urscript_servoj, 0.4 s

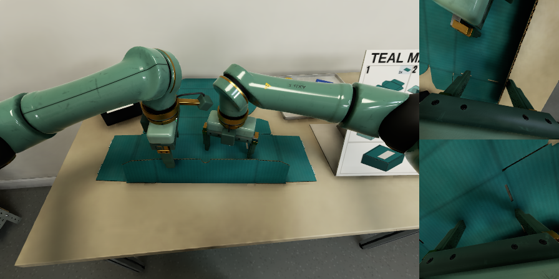R joints 94 18 -90 89 -134 105 -128, 532 -52 15, 1 0 -100, -25 -97 0, 110. L joints 87 27 -72 108 121 -129 32, 493 92 75, 6 0 -100, -100 0 -6, 80. Torso joints 204. Base. Head 0 50. Camera 202 0 453, 64 0 -77, 0 -100 0
servoj([1.6355, 0.3229, -1.5653, 1.5533, -2.3340, 1.8312, -2.2279]) # right
rq_move(0) # right
servoj([1.5121, 0.4726, -1.2571, 1.8807, 2.1047, -2.2564, 0.5630]) # left
rq_move(69) # left
set_torso([0.204])
set_base([0.000, 0.000, 0.0000])
set_head([0.0015, 0.8735])

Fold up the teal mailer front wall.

servoj([1.6096, 0.3210, -1.5730, 1.5423, -2.3405, 1.8071, -2.2319]) # right
servoj([1.5183, 0.4966, -1.2755, 1.9887, 2.1393, -2.2667, 0.6607]) # left
rq_move(70) # left
set_base([0.000, 0.000, 0.0002])
